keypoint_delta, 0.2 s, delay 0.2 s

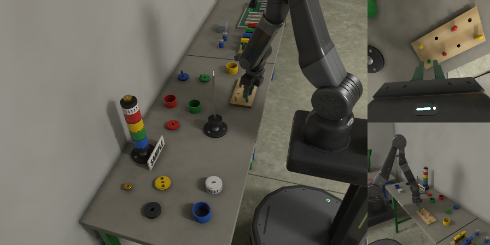R 192 849 1049, -13 98 12, 67 0 74, 24. Base. Camera 911, -7 69 72, 99 10 0

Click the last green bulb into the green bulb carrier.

R500507500499500497505499504 B500500500
